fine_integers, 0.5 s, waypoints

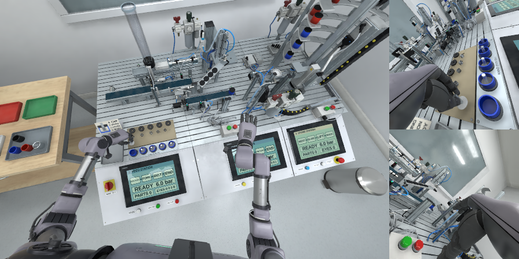R 524 -217 211, 56 -21 -80, 82 -2 57, 96, tips 15 -12 123, 26 105 124, 5 106 125, -16 106 122, -40 102 103. L 406 435 69, 2 -1 -100, -81 58 -2, 2, tips 15 -39 125, 21 -58 126, 5 -54 125, -11 -40 63, -27 -38 57. Base. Camera 216 6 886, 36 4 -93, 11 -99 0
52372,-21692,21065,18729,17225,3809,9600,1502,-1196,12309,2592,10542,12444,500,10620,12530,-1610,10619,12174,-3973,10203,10318,40631,43493,6923,-14337,27793,-310,192,1459,-3903,12469,2135,-5774,12630,500,-5417,12484,-1134,-3986,6325,-2708,-3760,5734,0,0,0

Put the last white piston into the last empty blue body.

52328,-21675,21087,18745,17269,3736,9600,1500,-1194,12310,2591,10539,12445,500,10616,12531,-1610,10615,12175,-3972,10200,10320,35423,41603,9099,-14196,27921,-317,0,1562,-4537,12291,2134,-5160,12427,500,-5278,12501,-1146,-4163,5928,-2708,-3860,5534,-39,12,-9
